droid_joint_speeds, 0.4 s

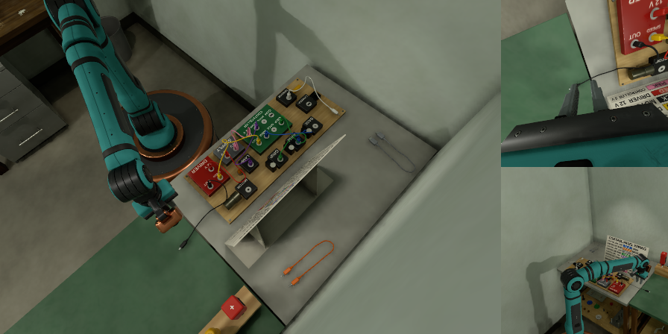R joints 10 -1 105 6 72 -17, 649 -79 127, 7 9 -99, -10 99 9, 23. Camera 1059 23 1019, -39 18 -90, 55 84 -7

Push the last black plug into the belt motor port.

[-0.02, 0.03, -0.04, -0.16, -0.02, -0.43, 0.79]
